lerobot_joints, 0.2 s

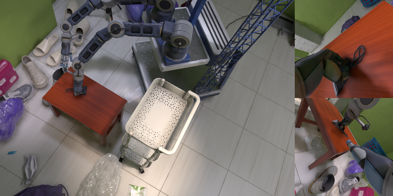R joints 29 103 62 47 -29 43 -83, 830 -99 373, 2 10 -99, 36 93 10, 27, tips 47 87 62, 22 122 80, 4 131 84, -15 119 85. L joints -28 96 -46 56 21 37 87, 815 153 347, -1 -3 -100, -27 -96 4, 0, tips 14 -30 88, 16 -45 90, 6 -37 57, -8 -35 51. Torso joints 257. Camera 794 878 1842, -25 -35 -90, -95 28 16
{"right_j1.pos": 29.2, "right_j2.pos": 102.7, "right_j3.pos": 61.8, "right_j4.pos": 47.2, "right_j5.pos": -28.8, "right_j6.pos": 43.3, "right_j7.pos": -83.5, "right_grip.pos": 33, "right_thumb_x.pos": 46.7, "right_thumb_y.pos": 87.1, "right_thumb_z.pos": 62.0, "right_index_x.pos": 22.3, "right_index_y.pos": 122.0, "right_index_z.pos": 79.8, "right_middle_x.pos": 3.7, "right_middle_y.pos": 130.6, "right_middle_z.pos": 83.9, "right_ring_x.pos": -14.5, "right_ring_y.pos": 119.0, "right_ring_z.pos": 85.3, "left_j1.pos": -28.0, "left_j2.pos": 96.4, "left_j3.pos": -46.3, "left_j4.pos": 56.4, "left_j5.pos": 20.6, "left_j6.pos": 37.2, "left_j7.pos": 86.9, "left_grip.pos": 0, "left_thumb_x.pos": 14.5, "left_thumb_y.pos": -30.1, "left_thumb_z.pos": 88.4, "left_index_x.pos": 16.0, "left_index_y.pos": -45.4, "left_index_z.pos": 89.9, "left_middle_x.pos": 5.6, "left_middle_y.pos": -36.7, "left_middle_z.pos": 57.1, "left_ring_x.pos": -8.2, "left_ring_y.pos": -34.9, "left_ring_z.pos": 51.0, "t1.pos": 256.9}

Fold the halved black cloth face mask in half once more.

{"right_j1.pos": 29.2, "right_j2.pos": 102.7, "right_j3.pos": 61.8, "right_j4.pos": 47.2, "right_j5.pos": -28.8, "right_j6.pos": 43.3, "right_j7.pos": -83.4, "right_grip.pos": 33, "right_thumb_x.pos": 46.7, "right_thumb_y.pos": 87.0, "right_thumb_z.pos": 62.0, "right_index_x.pos": 22.2, "right_index_y.pos": 122.3, "right_index_z.pos": 80.0, "right_middle_x.pos": 3.7, "right_middle_y.pos": 130.3, "right_middle_z.pos": 84.6, "right_ring_x.pos": -14.7, "right_ring_y.pos": 121.7, "right_ring_z.pos": 81.7, "left_j1.pos": -28.1, "left_j2.pos": 96.8, "left_j3.pos": -46.3, "left_j4.pos": 56.1, "left_j5.pos": 20.6, "left_j6.pos": 37.3, "left_j7.pos": 87.2, "left_grip.pos": 0, "left_thumb_x.pos": 15.5, "left_thumb_y.pos": -38.1, "left_thumb_z.pos": 86.4, "left_index_x.pos": 17.0, "left_index_y.pos": -38.4, "left_index_z.pos": 86.9, "left_middle_x.pos": 5.6, "left_middle_y.pos": -36.7, "left_middle_z.pos": 55.1, "left_ring_x.pos": -8.2, "left_ring_y.pos": -34.7, "left_ring_z.pos": 49.3, "t1.pos": 256.7}
